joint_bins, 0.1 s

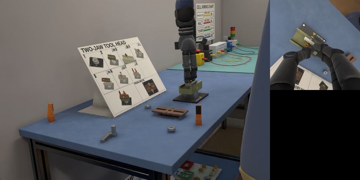R joints 120 36 -125 104 -71 20 6, 760 -249 962, -3 -3 -100, -85 52 1, 0, tips 0 -13 177, 15 4 175, -15 13 178. Torso joints 632. Camera -172 577 1233, 83 -50 -25, -53 -85 -7

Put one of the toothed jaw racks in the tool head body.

128 128 128 128 128 128 128 0 128 128 128 128 128 128 128 128 128 128
